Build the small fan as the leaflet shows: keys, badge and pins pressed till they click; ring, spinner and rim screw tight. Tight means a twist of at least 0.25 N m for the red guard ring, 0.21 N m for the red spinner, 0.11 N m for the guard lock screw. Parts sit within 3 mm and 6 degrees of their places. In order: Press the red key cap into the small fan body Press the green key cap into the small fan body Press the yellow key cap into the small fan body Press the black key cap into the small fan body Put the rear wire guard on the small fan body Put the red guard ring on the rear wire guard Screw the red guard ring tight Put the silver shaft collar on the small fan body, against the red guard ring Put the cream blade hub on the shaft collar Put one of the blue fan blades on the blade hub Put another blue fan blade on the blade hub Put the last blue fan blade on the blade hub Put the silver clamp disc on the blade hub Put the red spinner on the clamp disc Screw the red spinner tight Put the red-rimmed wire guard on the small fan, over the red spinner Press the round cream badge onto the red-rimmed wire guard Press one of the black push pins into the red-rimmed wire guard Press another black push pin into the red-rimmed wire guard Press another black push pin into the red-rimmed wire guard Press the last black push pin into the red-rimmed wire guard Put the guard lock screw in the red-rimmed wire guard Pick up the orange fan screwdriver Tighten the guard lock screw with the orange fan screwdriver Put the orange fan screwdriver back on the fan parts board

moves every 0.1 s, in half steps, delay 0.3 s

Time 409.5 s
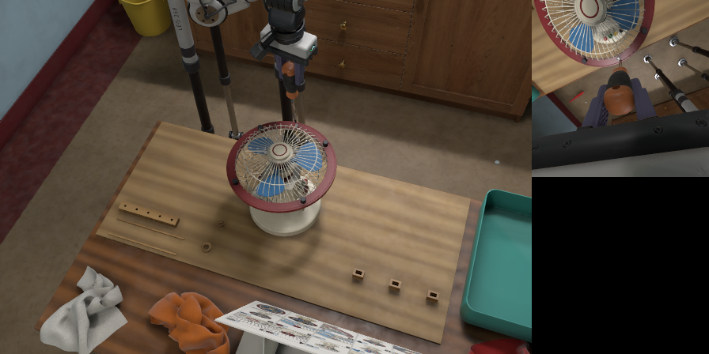C556 R494727470501600501407500536031e523703548

R501500496499386502500e501502498
R501500496499386502500e500500500
R503500497500384500500e500502500
R505500498500384500500e500502500
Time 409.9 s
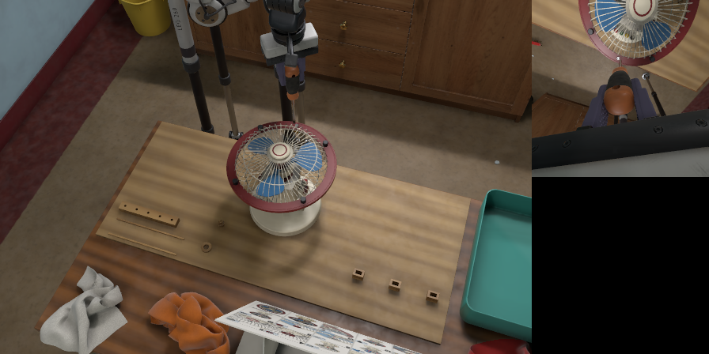C556 R494727469500600501411500454031e523703547

R505500498500386500500e501500503
R506498500500386500500e501500503
R506500502500386500500e500500504
R504500501500400500500e500500506
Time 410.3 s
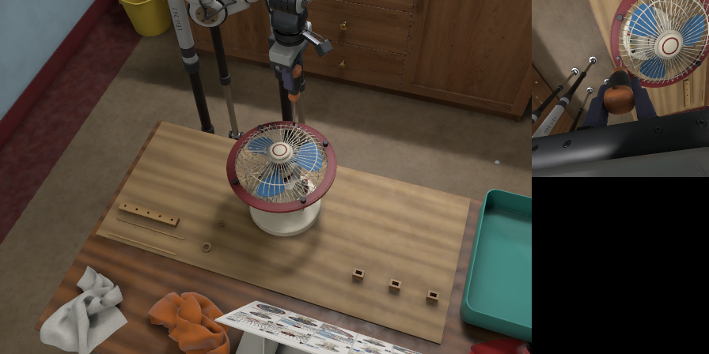C556 R495727468499600500476500403031e523703547

R502500501500420500500e501502503
R502498501498448499500
hold
R500500500500496500500
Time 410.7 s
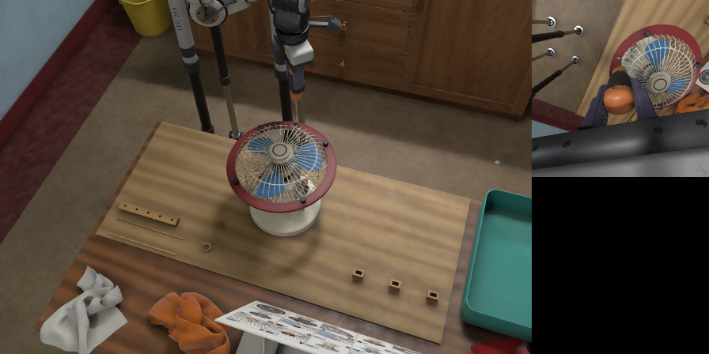C556 R496727469499600500546500411031e523703548

R500500500500500500500
hold
R500502504
R500504511
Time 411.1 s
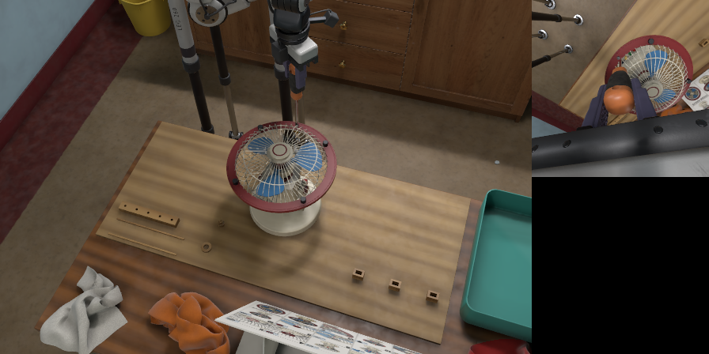C556 R496727469499600500555500416031e523703548

R502508511
R502512505
R500512500500514500500
R499510497500538500500
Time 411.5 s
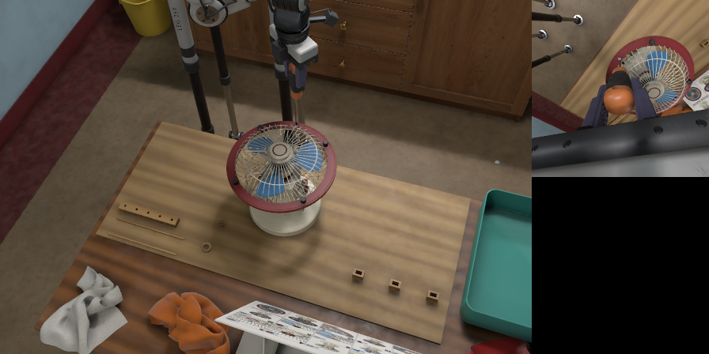C556 R496728470499600499555500416031e523704550

R499508497502564501500
R499508497502582501500
R496504499502592501500
R496504499501596503500
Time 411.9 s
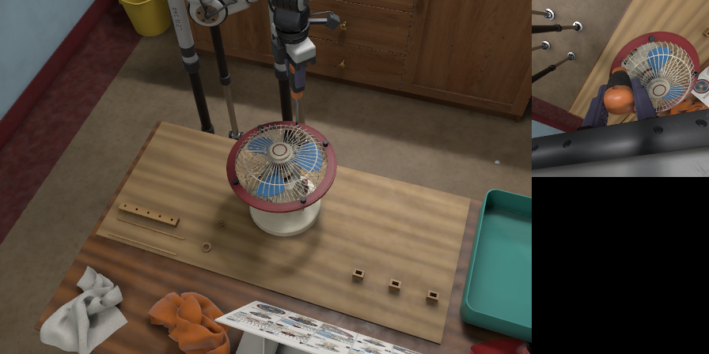C556 R496728470500600499532499405031e525707548

R496504500501598503500
R496506500503598503500
R493504502504598501500
R493504502504598501500
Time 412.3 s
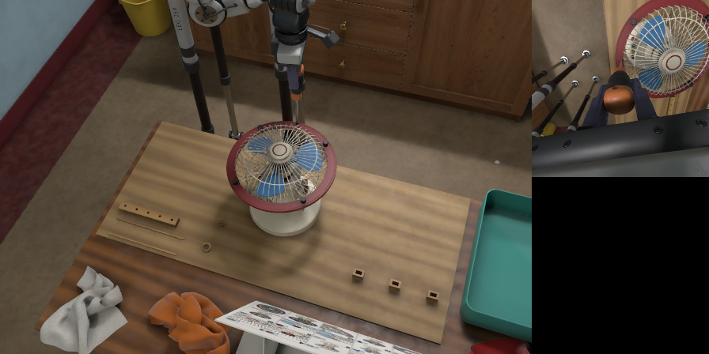C556 R496728470501600499456499410031e526714544

R494506504506598502500
R496506505506598502500
R496504505506598502500
R496504505506596502500
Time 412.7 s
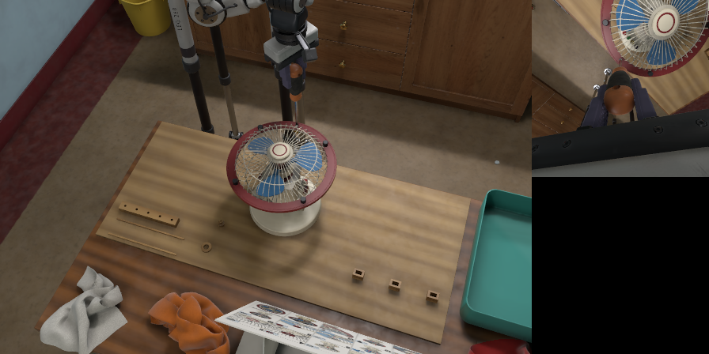C556 R496728470501600498412500452031e526713544

R495506507506596502500
R497506508506598500500
R497506508508598501500
R500504506508598501500
